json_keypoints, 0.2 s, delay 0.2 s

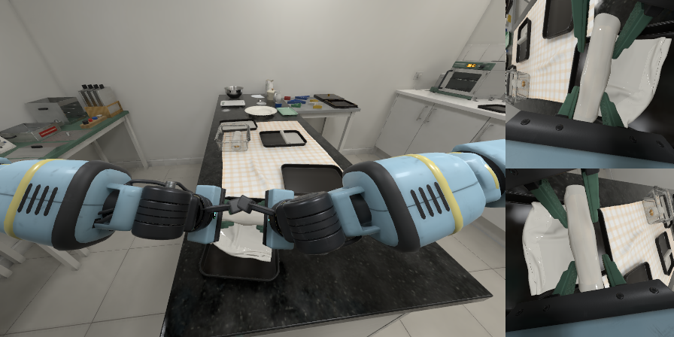R 495 -23 58, 62 30 -72, 77 -7 64, 45. L 503 61 57, 58 -37 -72, -75 10 -65, 38. Base. Head 0 35. Camera 209 0 410, 82 0 -57, 0 -100 0
{"right": {"points": [420.1, -59.3, 144.2, 470.0, -20.9, 36.9, 520.1, -25.4, 78.5]}, "left": {"points": [433.3, 104.4, 144.0, 481.7, 63.4, 38.1, 525.1, 57.6, 76.0]}, "base": [0.0, 0.0, 0.000], "head": [0.002, 0.612]}

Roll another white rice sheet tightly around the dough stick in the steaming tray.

{"right": {"points": [420.0, -59.3, 144.0, 471.8, -21.1, 38.5, 517.6, -25.3, 76.2]}, "left": {"points": [433.0, 104.7, 144.0, 482.3, 63.6, 38.9, 523.9, 58.0, 75.2]}, "base": [-0.2, 0.0, 0.000]}
